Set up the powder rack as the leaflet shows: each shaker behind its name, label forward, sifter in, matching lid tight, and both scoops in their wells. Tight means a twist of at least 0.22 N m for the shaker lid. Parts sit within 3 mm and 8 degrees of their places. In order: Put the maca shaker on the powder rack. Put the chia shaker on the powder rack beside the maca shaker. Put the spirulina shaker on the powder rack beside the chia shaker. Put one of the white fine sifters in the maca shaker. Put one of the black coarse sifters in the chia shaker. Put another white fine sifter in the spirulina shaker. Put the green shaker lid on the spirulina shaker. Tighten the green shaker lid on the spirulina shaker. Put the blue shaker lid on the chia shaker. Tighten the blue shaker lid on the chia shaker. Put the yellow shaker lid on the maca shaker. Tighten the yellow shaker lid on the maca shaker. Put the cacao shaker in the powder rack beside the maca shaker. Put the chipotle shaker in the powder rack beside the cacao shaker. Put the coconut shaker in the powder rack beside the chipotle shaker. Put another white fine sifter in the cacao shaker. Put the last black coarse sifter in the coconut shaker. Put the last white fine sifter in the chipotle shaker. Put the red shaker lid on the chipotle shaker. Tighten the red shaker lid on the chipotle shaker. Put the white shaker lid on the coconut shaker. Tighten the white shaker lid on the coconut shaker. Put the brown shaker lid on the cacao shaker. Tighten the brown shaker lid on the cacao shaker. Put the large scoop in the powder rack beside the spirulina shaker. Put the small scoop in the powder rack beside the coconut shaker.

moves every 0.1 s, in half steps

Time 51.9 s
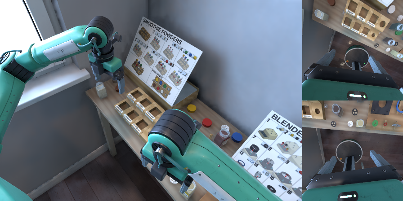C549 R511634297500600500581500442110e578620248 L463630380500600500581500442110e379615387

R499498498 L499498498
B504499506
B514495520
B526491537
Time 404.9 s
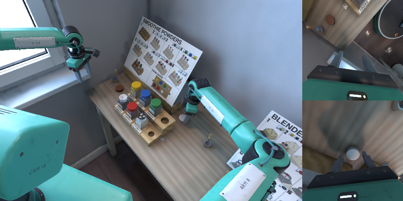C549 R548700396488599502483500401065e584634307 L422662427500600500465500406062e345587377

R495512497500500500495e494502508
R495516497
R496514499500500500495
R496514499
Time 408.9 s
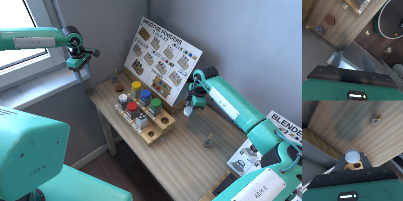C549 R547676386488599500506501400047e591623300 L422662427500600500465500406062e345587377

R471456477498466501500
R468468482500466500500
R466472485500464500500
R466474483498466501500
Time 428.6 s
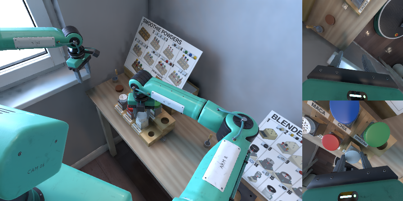C549 R493682383500600500600500492047e567626326 L422662427501600500465500406062e345586378

R501502498500592500500
R499500496500592500500
R499500496500592500500
R501502498500590500500
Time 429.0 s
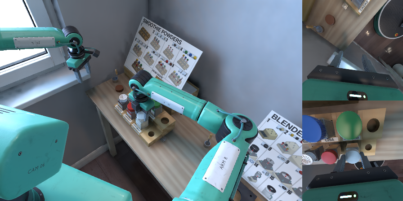C549 R493682383500600500565500424047e567628326 L422662427501600500465500406062e345586378

R501502498500590500500
R501500498500590500500
R501500498500592500500
R501502498500592500500
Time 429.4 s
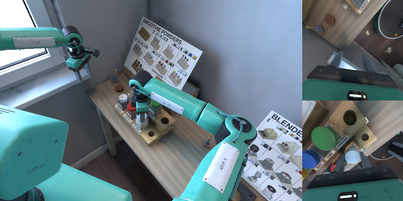C549 R493682383500600500501500400047e567630326 L422662427501600500465500406062e345586378

R501502498500592500500
R501500498500590500500
R501500498500590500500
R499502498500590500500
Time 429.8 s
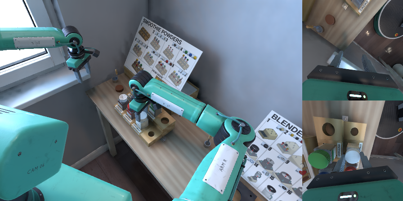C549 R493682383500600500443500418047e566632326 L422662427501600500465500406062e345586378

R499502498500590500500
R501500498500592500500
R501500498500590500500
R501502498500590500500
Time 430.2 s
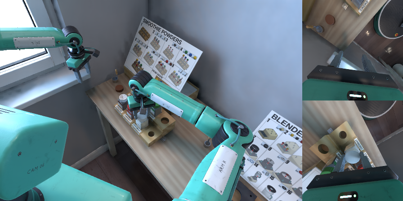C549 R493682383500600500404500473047e566634326 L422662427501600500465500406062e345586378

R501502498500592500500
R501500498500592500500
R501500498500590500500
R501500498500590500500
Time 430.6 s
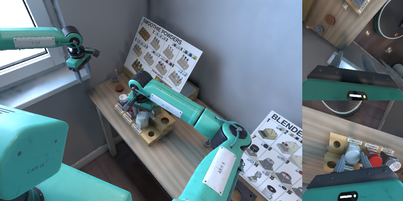C549 R493682383500600500413500549047e565637325 L422662427501600500465500406062e345586378

R501502498500592500500
R501502498500590500500
R501500498500590500500
R501500498500590500500
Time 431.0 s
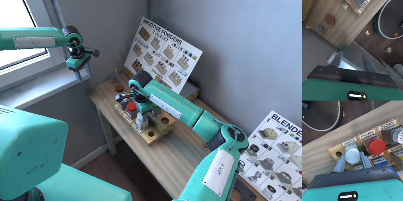C549 R493682383500600500456500590047e564641325 L422662427501600500465500406062e345586378

R501500498500592500500
R501502498502580499500
R501502498502562499500
R501500498500540500500
